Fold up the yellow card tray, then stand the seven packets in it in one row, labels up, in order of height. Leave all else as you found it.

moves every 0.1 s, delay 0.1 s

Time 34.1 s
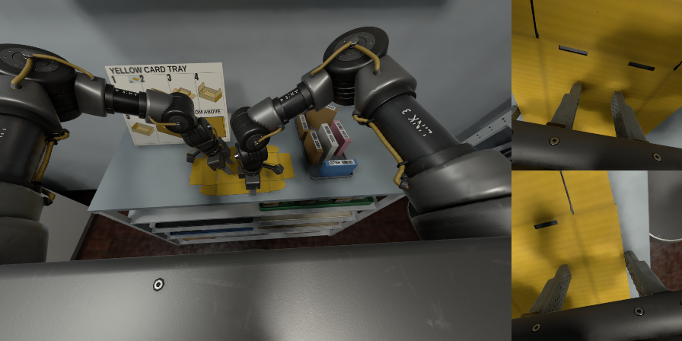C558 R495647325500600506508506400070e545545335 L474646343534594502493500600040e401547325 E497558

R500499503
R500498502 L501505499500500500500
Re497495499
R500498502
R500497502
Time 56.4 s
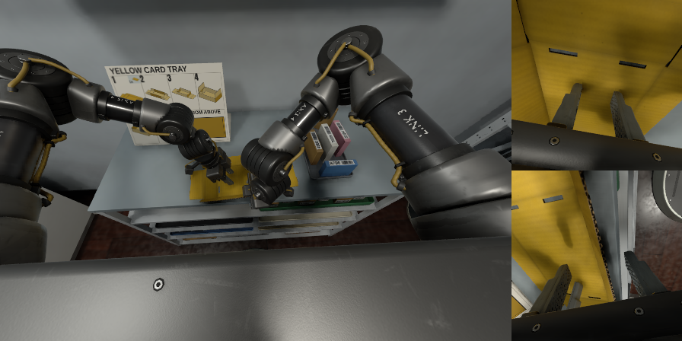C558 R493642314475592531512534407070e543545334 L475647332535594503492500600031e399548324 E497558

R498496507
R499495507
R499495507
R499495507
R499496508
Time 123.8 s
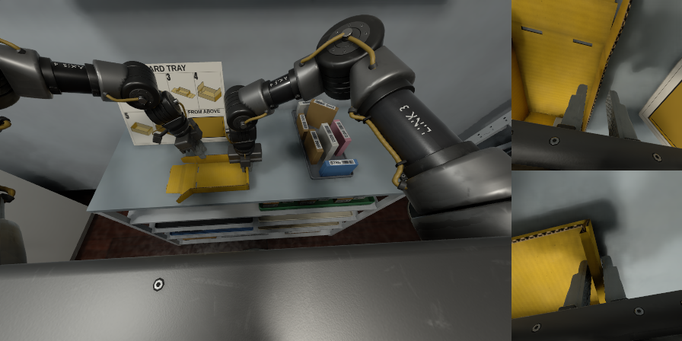C558 R490644339500600500600500507016e541541333 L449632350527596502493500600026e387535316 E497558

hold
hold
hold
hold
hold
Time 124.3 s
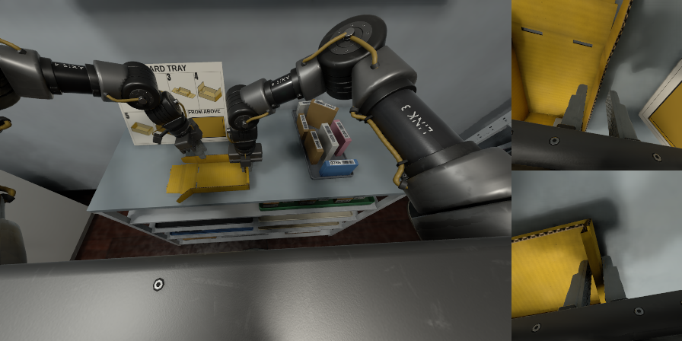C558 R490644339500600500600500507016e541541333 L449632350527596502493500600026e387535316 E497558

R500501500
hold
hold
hold
R501496499500500500506
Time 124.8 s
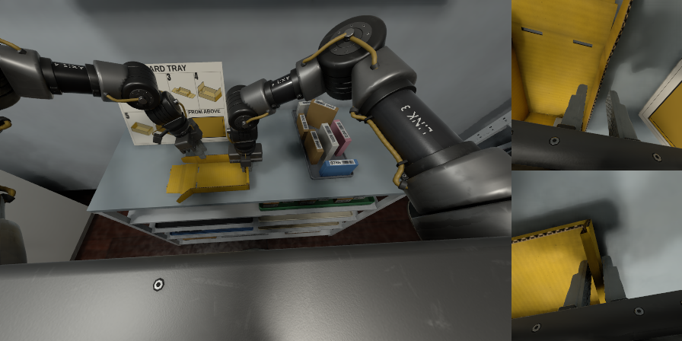C558 R490644339500600500600500507016e541541333 L449632350527596502493500600026e387535316 E497558

R501492499
R501489500
R501489500
R501487498
R501484497
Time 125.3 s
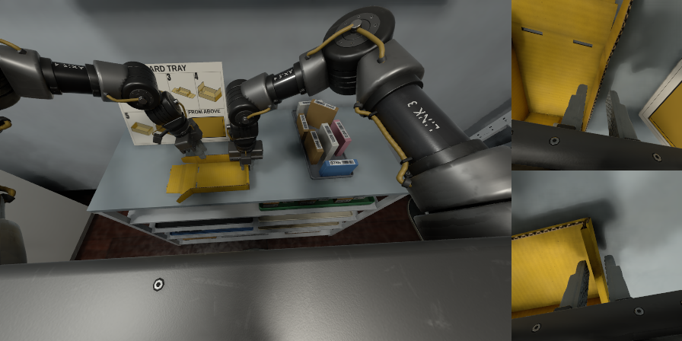C558 R490640339500600500600500507022e542539333 L449632350527596502493500600026e387535316 E497558

R501482496
R501484496
R503490496
R506496498
R508500499
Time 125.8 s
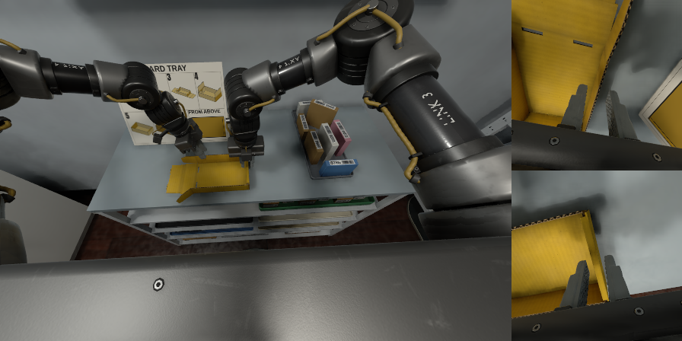C558 R492633338500600500600500507022e545533333 L449632350527596502493500600026e387535316 E497558

R508501499
R506503499
R503506499
R500507499
R500505500
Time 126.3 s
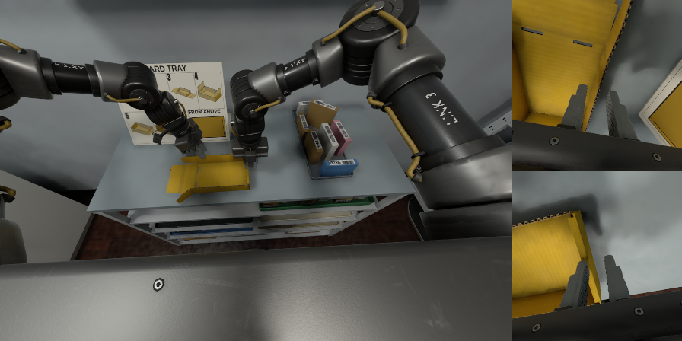C558 R494634337500600500600500507022e547534333 L449632350527596502493500600026e387535316 E497558

R500504500
R500506500
R500507500
R501509500
hold
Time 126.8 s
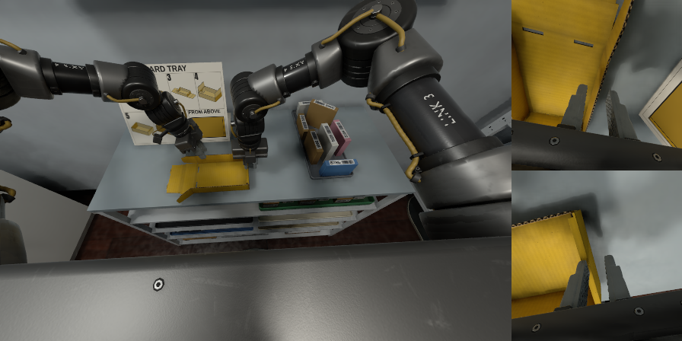C558 R494635338499600500600501507022e547535334 L449632351527596502493500600026e387535317 E497558

hold
hold
R501505500
R501502500
R501498500
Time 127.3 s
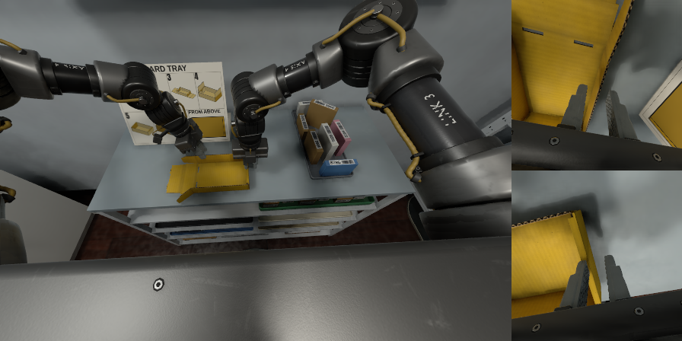C558 R494635337499600500600501507022e547535334 L449632350527596502493500600026e387535316 E497558

R499495500
R494495500
R489499499
R491512499
R496523499500500500503
